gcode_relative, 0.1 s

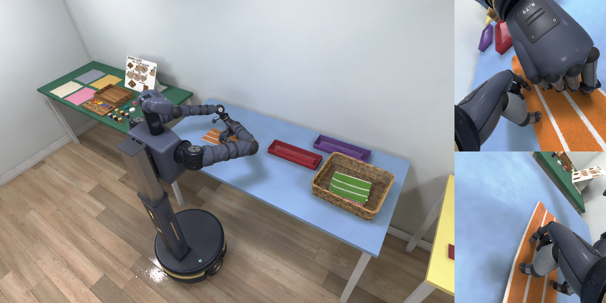R 524 -12 18, 7 0 -100, -9 100 -1, 33, tips 15 14 124, 15 80 125, 7 44 74, -10 40 66, -22 39 60. L 622 -1 17, 0 1 -100, -9 100 1, 33, tips 15 -14 124, 15 -80 125, 7 -43 74, -10 -40 66, -21 -39 59. Base. Camera -529 -1050 1336, 52 51 -69, 63 -77 -10

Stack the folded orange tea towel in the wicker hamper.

T1 G91 G1 X0.1 Y-0.2 Z-0.6 A0.0 B0.0 C0.0 S33.5
T2 G91 G1 X0.1 Y0.0 Z-2.3
